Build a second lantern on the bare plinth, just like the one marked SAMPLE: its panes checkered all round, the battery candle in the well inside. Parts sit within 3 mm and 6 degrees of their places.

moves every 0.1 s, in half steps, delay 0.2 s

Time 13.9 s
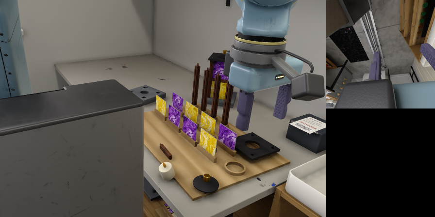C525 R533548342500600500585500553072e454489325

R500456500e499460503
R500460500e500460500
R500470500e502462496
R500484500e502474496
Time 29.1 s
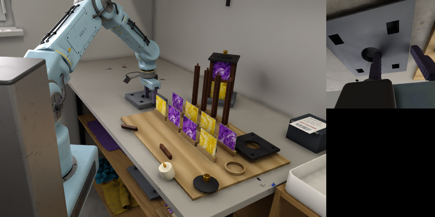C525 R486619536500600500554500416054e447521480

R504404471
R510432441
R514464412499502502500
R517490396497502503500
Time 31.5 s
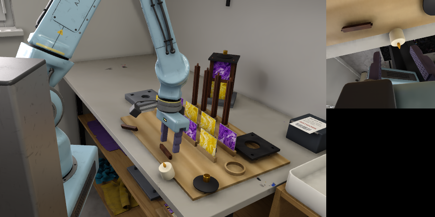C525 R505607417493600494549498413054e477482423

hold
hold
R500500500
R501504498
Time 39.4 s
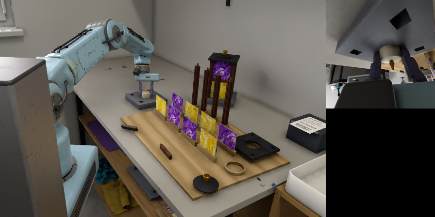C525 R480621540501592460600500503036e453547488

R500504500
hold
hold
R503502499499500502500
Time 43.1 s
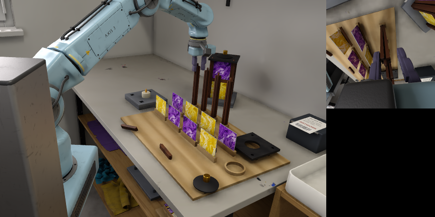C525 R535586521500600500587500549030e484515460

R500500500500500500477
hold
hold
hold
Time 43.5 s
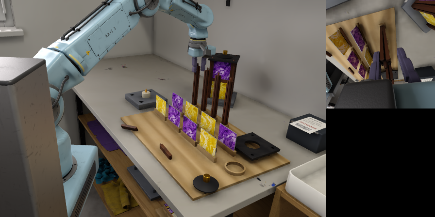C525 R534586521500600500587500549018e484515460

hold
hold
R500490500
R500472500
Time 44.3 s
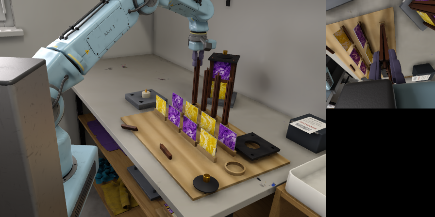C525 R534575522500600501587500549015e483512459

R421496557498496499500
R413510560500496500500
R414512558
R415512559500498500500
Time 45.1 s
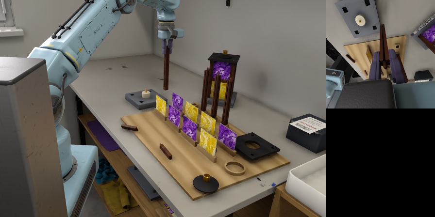C525 R497574547500600500585500552015e465515472

R441516540502498501500
R465520524
R487518510
R497514503
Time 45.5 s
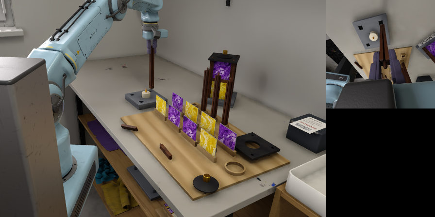C525 R487578554500600500585500553015e459521477

R498510499
R500504500
hold
hold
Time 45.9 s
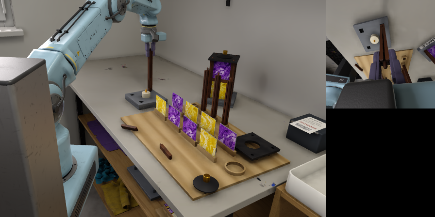C525 R486580554500600501585500553015e459522477

hold
R501502498
R499506497
R498508499
R498510499
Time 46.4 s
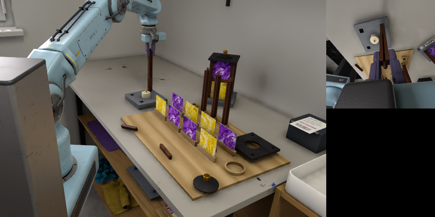C525 R486580554500600500585500553015e459521477

R500512500
R500510500
R500510500
R500510500498500499500
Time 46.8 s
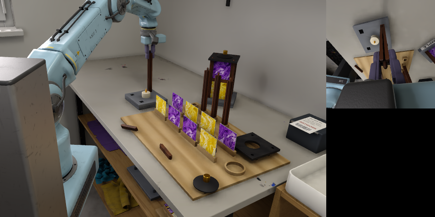C525 R486583554500600501585500553015e459521477

R500510500
R500510500
hold
hold
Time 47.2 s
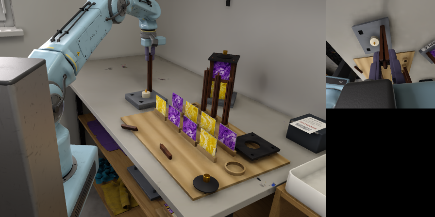C525 R486585554500600500585500553015e459522478

R500504500500500500515
hold
hold
R500498500
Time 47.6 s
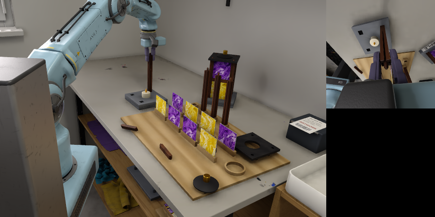C525 R486585554500600500585500553027e459522478

hold
hold
hold
R498484499
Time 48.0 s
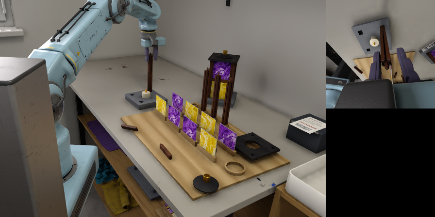C525 R486585554500600500585500553030e459522478

R497466497
R497446497
R502434496
R517432486
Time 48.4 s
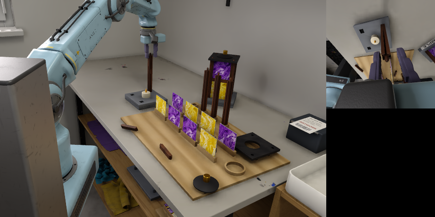C525 R485578554500600500585500553030e458520477

R538442468500502500500
R558468451
R572494440
R578506436497502501500
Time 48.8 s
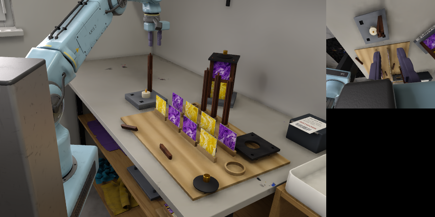C525 R493566547500600500585499552030e462513472

R579508434
R577508433500502500500
R577506433
R579506434500502500500
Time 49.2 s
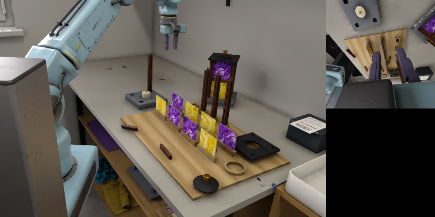C525 R510568533500600500586500551030e470506463

R578506436
R579506434500502500500
R576506435
R572510440498502499500
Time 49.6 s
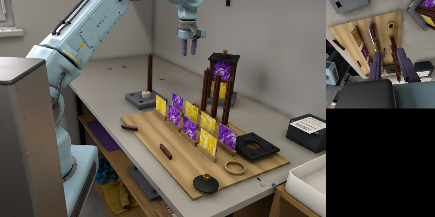C525 R528569518499600500586500550030e478504455

R562512448
R539518467500502500500
R518524484
R503516497
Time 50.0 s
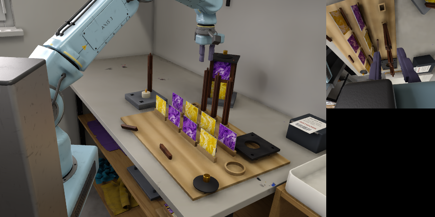C525 R541572507499600500587501549030e485504450

R500506500
hold
hold
R502516501
R504532502
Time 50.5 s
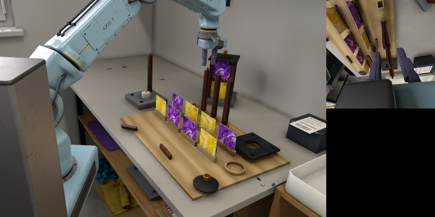C525 R541574507500600500587501549030e486505450

R506538502e501514513
R504538502e501514513
R501532503e504512506
R502526501
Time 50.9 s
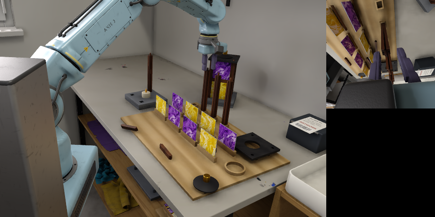C525 R542581507500600500587501549030e486508452

R502514501
R499504502
hold
hold
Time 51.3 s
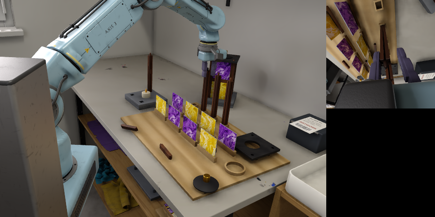C525 R542586507500600500587501549030e487509453

R500500500501500498478
hold
hold
hold
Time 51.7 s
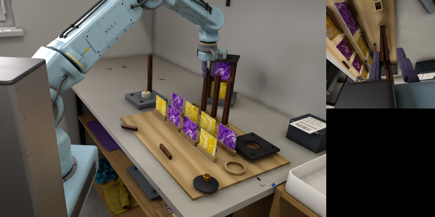C525 R542586507500600500587500549020e487509453

hold
hold
R500496500
R500480500
R500462500
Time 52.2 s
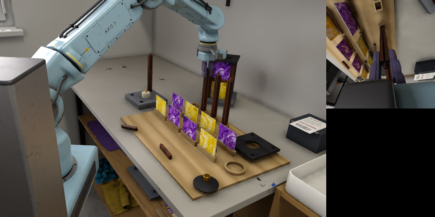C525 R542586507500600500587500549015e487509453

R497438501
R491426507
R464438528
R439464550499498502500
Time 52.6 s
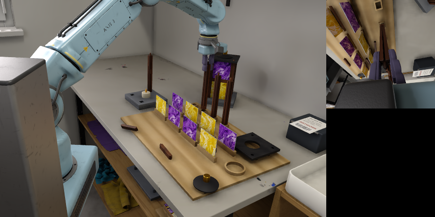C525 R542575508501600500587499549015e485505451

R425482561
R423488562
R418490563500498500500
R417494560
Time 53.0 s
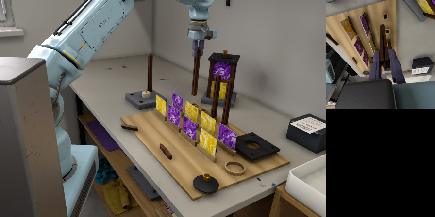C525 R529568518500600500587500550015e477504457

R415496555500498500500
R411498549
R408502541500498500500
R406506535
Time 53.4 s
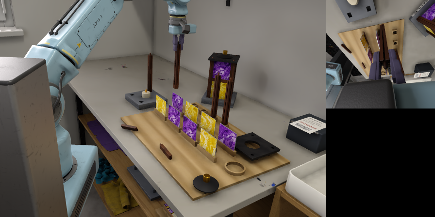C525 R510566531500600500586500551015e467504462

R403508528500498500500
R401508522
R402510520502498501500
R405516522
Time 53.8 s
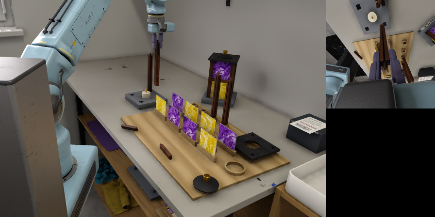C525 R489568538500600499586500552015e456501465

R420532518500498500500
R442546512
R469544506
R490532502
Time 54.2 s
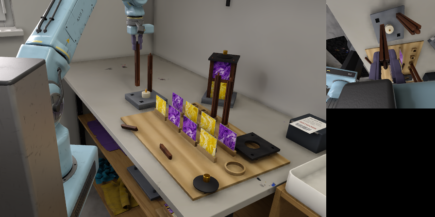C525 R469574542500600500585500553015e448501467

R500520500
R501512498
R500506500
hold
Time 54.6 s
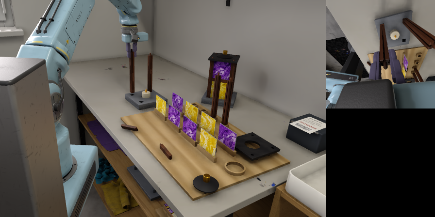C525 R467580543500600500585500553015e447502468

hold
hold
hold
R501504498
R502508496
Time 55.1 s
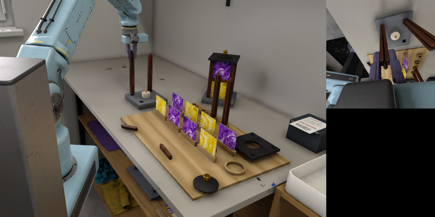C525 R467580543500600500585500553015e447503468

R501510498
R500510500
R500510500
R500510500
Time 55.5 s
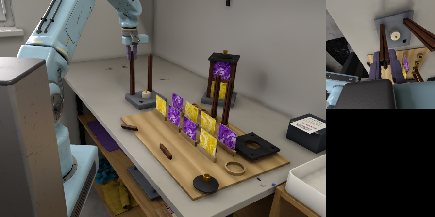C525 R467582542500600500585500553015e448503468

R500510500
R500510500
R500508500
R500508500
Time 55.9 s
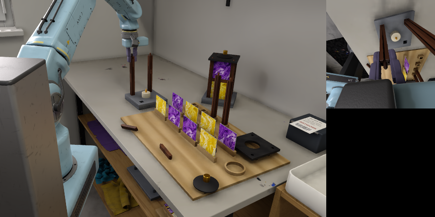C525 R467584542500600500585500553015e448504469

hold
hold
R500500500
hold
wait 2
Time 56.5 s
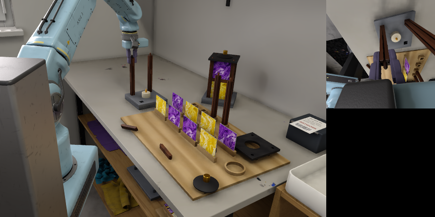C525 R467585542500600500585500553015e448504469

R500500500500500500515
R500502500
hold
R500502500
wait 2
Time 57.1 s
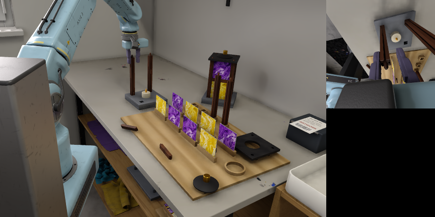C525 R467585542500600500585500553030e448504469

R498484499
R496464498
R498444499
R503436497
R521432487
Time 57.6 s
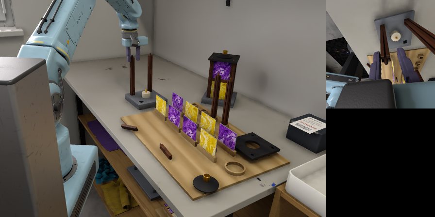C525 R467580542500600500585500553030e447501467

R542440475
R565466461500502500500
R580494452
R587504446
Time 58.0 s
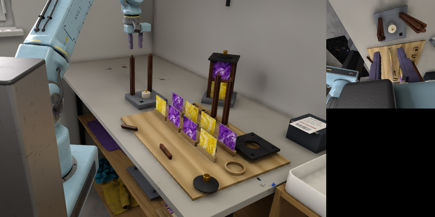C525 R473566538500600500585499553030e451496461

R591506446500502500500
R589506447
R587506446
R587506446
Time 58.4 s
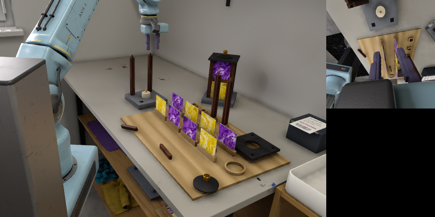C525 R493567527500600500586500552030e460493455

R588504449500502500500
R588504449
R586506448498502499500
R587506446
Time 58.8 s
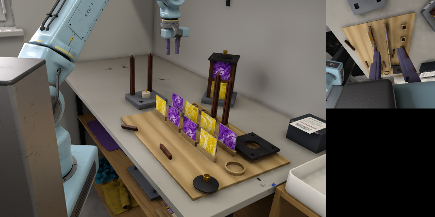C525 R512568515500600501586500551030e469493450

R587506446500502500500
R589504447
R586504448500502500500
R580508452
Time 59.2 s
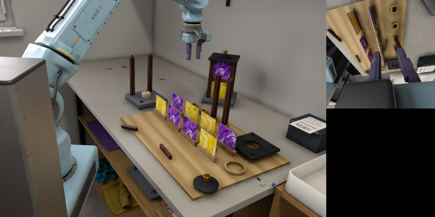C525 R531570503500600500587500550030e479496446

R571510457
R544518473
R518524488
R503516499
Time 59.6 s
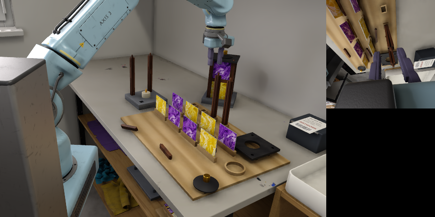C525 R548572493500600500587500549030e488500443

hold
R500500500
R500500500
R502502501
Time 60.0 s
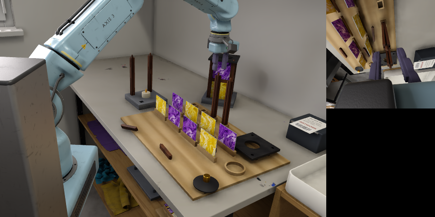C525 R549574493500600500587500549030e488501443

R504516502
R504530500
R504538500
R504538502
R502534501
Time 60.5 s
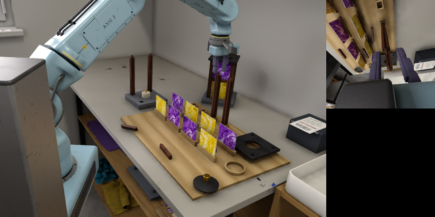C525 R550579493500600500587500549030e490503444

R502526501
R502514501
hold
hold
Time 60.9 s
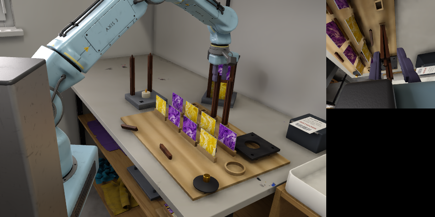C525 R550585493500600500587500549030e491505445

hold
R500500500500502500478
hold
R500500500500500500500
hold
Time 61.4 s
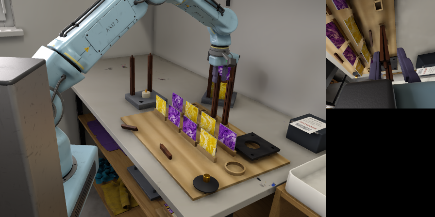C525 R550586493500600500588500548027e491505445

hold
hold
R500490500
R500470500
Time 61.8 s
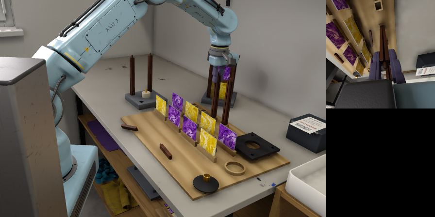C525 R550586493500600500587500549015e491505445

R497446501
R496426505
R483434525
R460466557500498500500
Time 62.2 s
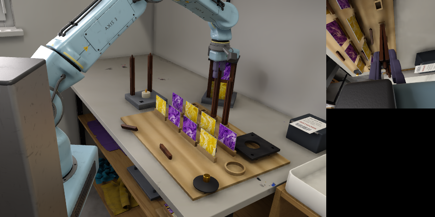C525 R550577493500600500587500548015e489502443

R443494580
R441508586500498500500
R436510581500498500500
R430512576500498500500
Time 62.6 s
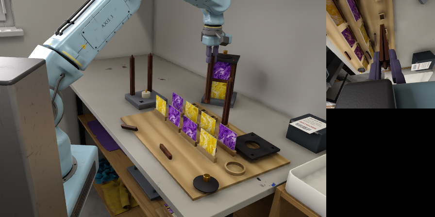C525 R541571506500600500587500549015e484504451

R422510569500498500500
R419512561
R413510554502498501500
R405510548502496501500
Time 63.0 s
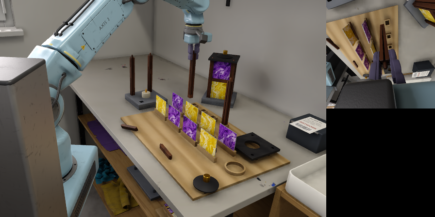C525 R525573522500600500586500551015e476506459

R408510541
R415510535500498500500
R436514527
R462520516
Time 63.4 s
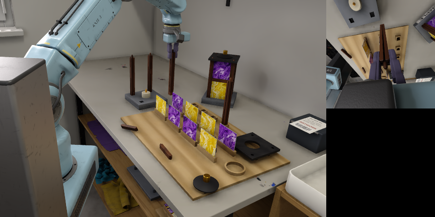C525 R505576532500600500585500552015e466504463

R484520506
R497514501
R498508499
R500504500
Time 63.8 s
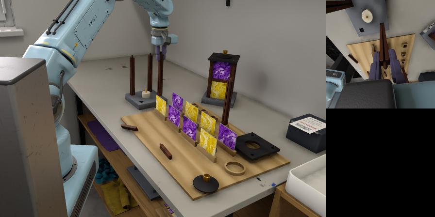C525 R498579535500600500585500553015e464505465

hold
hold
R500502500
R499506502
R498508504
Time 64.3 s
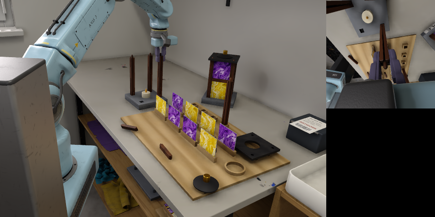C525 R498580535500600500585500553015e464505465

R500508504
R500508500
R500512500e493504506
R500500500e500500500
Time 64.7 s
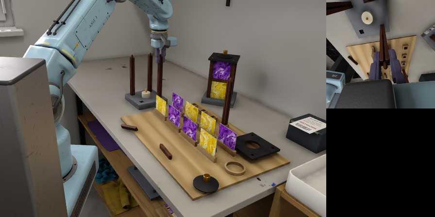C525 R497581536500600500585500553015e464506465

hold
hold
hold
hold
